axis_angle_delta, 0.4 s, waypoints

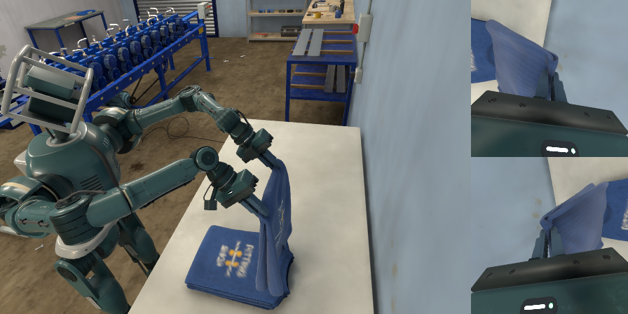R 672 -73 1232, 69 0 -73, -73 1 -69, 8. L 674 129 1232, 69 1 -73, 73 0 69, 7. Base. Camera 797 -625 1817, -26 77 -58, 96 27 -7

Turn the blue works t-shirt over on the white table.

right position: 11.1 -0.1 -1.3; rotation: 0.03 -1.00 0.00 15.3; gripper: 0.7
left position: 10.9 -0.1 -1.5; rotation: 0.01 -1.00 -0.01 15.2; gripper: 0.7
base: 0.0 0.0 0.0
